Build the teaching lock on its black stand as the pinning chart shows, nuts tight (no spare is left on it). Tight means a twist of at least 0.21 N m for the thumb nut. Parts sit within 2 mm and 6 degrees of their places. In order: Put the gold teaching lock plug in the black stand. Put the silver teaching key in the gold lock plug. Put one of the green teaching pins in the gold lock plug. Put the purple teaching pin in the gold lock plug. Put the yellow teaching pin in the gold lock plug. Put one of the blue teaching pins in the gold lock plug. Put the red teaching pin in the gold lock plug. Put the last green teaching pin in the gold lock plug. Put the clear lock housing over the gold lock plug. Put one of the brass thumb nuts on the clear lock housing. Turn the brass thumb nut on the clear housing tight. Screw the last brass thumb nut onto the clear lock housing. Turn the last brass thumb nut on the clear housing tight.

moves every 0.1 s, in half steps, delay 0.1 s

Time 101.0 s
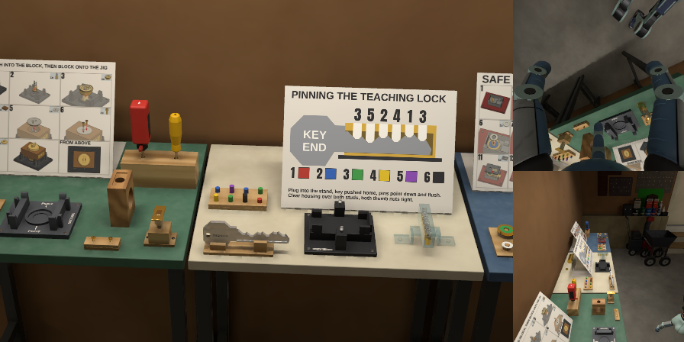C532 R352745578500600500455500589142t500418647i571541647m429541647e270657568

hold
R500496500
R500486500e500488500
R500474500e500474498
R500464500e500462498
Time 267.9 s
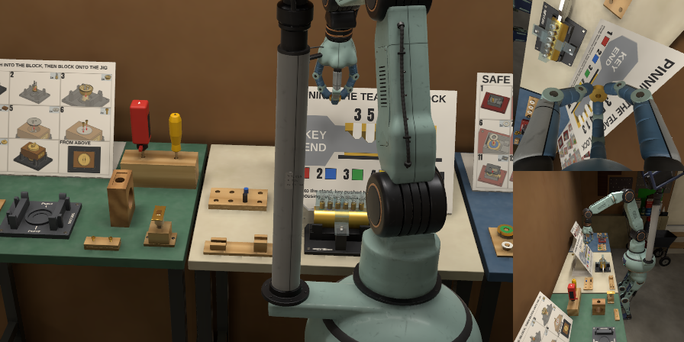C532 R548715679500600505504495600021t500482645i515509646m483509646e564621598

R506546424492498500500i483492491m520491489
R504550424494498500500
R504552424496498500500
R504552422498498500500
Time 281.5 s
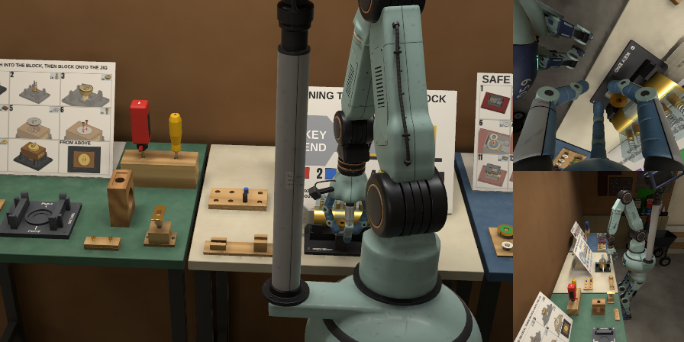C532 R553769623499600491505509599033t500475647i521512647m479512647e561624602

R495500516
R497500518i500502500
R501500520
R503500518
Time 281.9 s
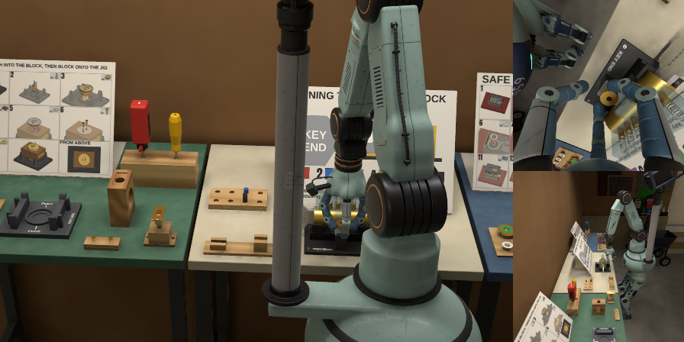C532 R552768627500600491505509599034t500475647i522511647m479512647e561625604

R497500510i498503500
R490500503i498501500
R492500500i499500500
Ri500499500
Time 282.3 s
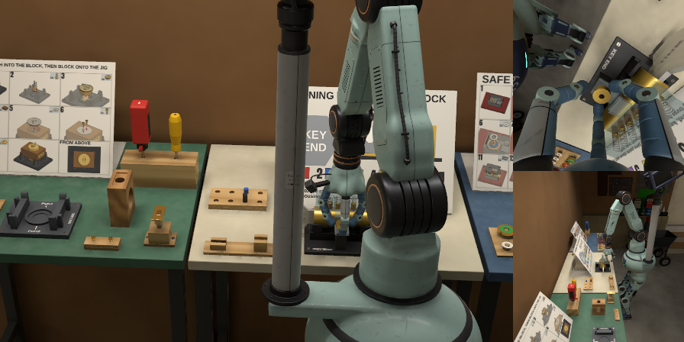C532 R551768629500600491505509599034t500475647i522514647m479512647e560625605

Ri500499500
hold
R498500498
R492500496
R486500495
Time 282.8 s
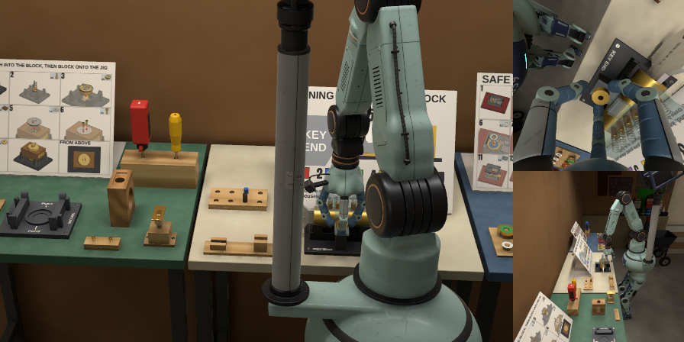C532 R550768629500600491505509599034t500475647i522513647m478513647e560625605

R488500493
R493500488
R497500486m507496498
R495502486m509494498
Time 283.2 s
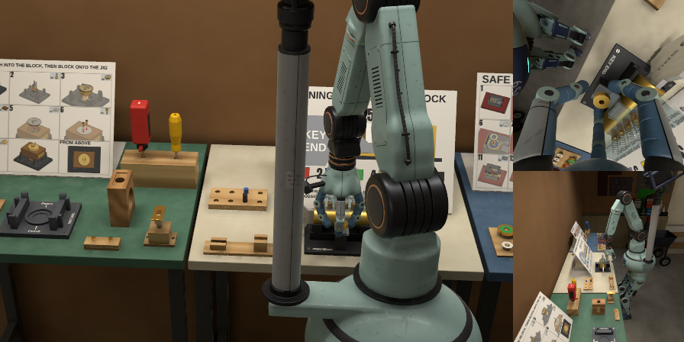C532 R549768627500600491505509599039t500475647i522513647m472517648e559625604

R493502488m510493497
R493500488m512494497
R491500488m513495496
R490502493m514496496
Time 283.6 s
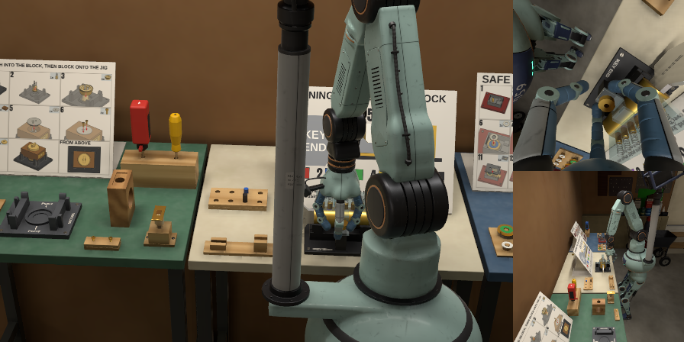C532 R548768625500600491505509599037t500475647i522513647m473512648e559624603

R492500496m513497496
Rm511500497
hold
Rm506503498
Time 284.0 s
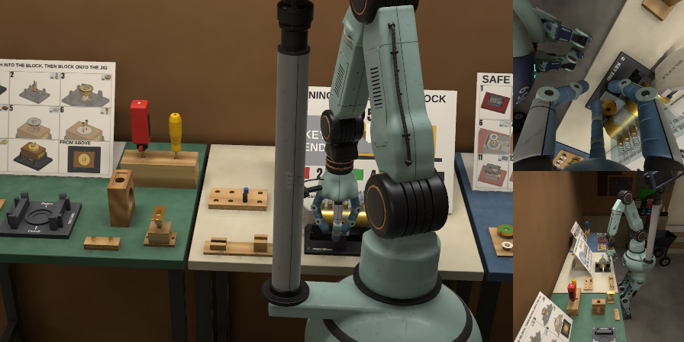C532 R547768624500600491505509599031t500475647i522513647m482507645e558624602

Rm505505499
Rm504506499
R498500496m503506500
R499502490m502507500
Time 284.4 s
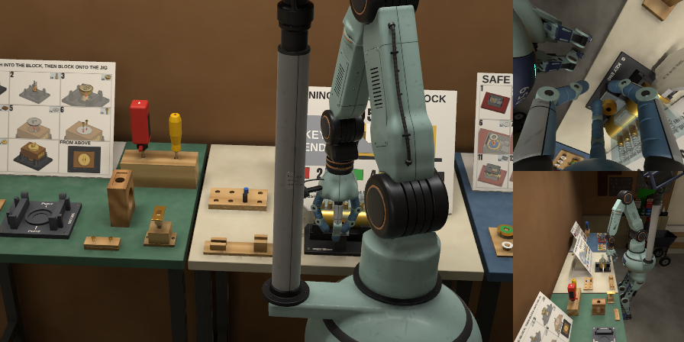C532 R547768623500600490505510599030t500475647i522513647m482508645e558624602

R512502493m501506500
R522500499
R528500500m498503501
R528500500m496499501
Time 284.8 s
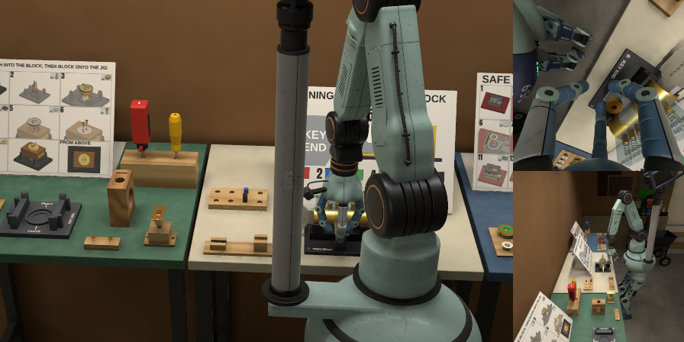C532 R550769622499600491505509599032t500475647i522513647m484515645e559624602

R520500507m496498501
R511500513m496497501
R501500514
R497500514
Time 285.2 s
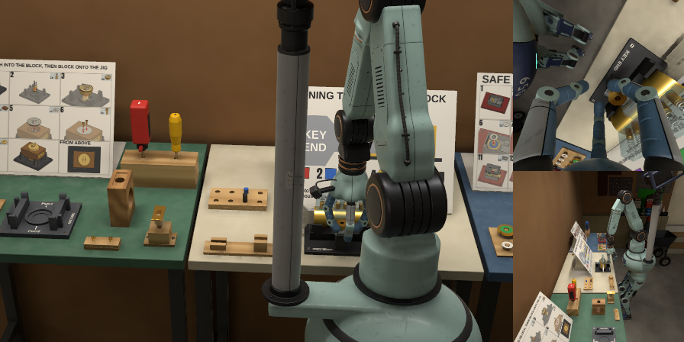C532 R553769624499600491505509599034t500475647i523510647m479513646e562624603

R495500514
R497500514
R499500514i499505500
R499500514i498506500
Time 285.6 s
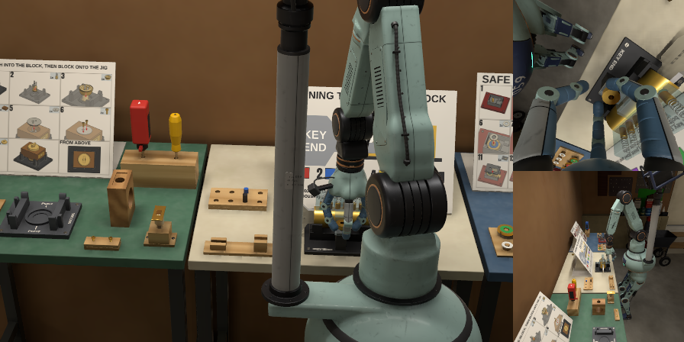C532 R553769626500600490505510599034t500475647i524508647m479512646e561624604

R501500514
R503500514i496506500
R495500510i495506500
R484500507i493506499
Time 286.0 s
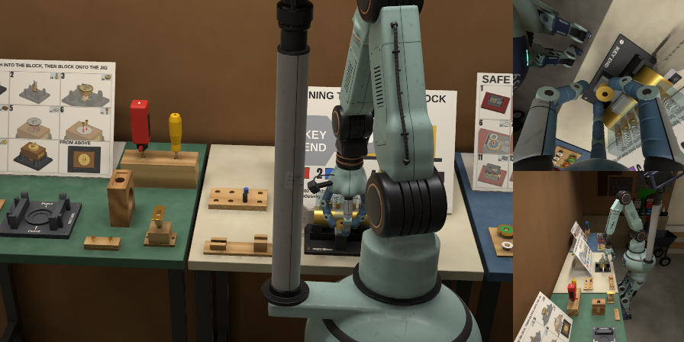C532 R552768629499600491505509599036t500475647i525512647m479512646e561625605

R486500503i494504499
Ri499498499
Ri501496500
Ri502496500m501500500
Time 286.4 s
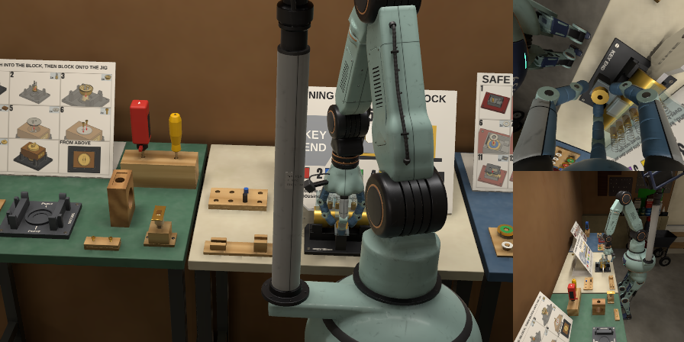C532 R550768629500600491505509599034t500475647i520515646m478512647e560625605

R498500500
R492500496
R486500493
R487500489m503499499
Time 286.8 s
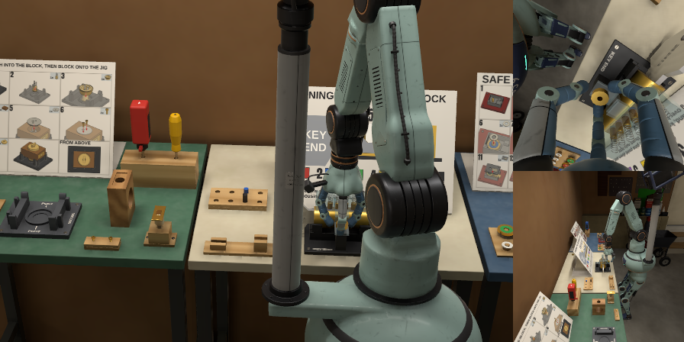C532 R549768629500600491505509599036t500475647i521513646m475514648e560625605

R493502484m506498498
R493502482m509496498
R491502484m511494497
R489500487m513493496
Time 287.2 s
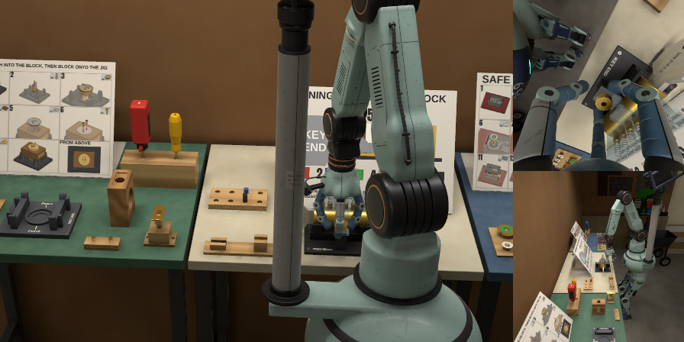C532 R548769626500600491505509599040t500475647i521513646m470517649e559625604

R487500487m515493496
R491500486m516494495
R497500486m515497496
R512500491m510500497
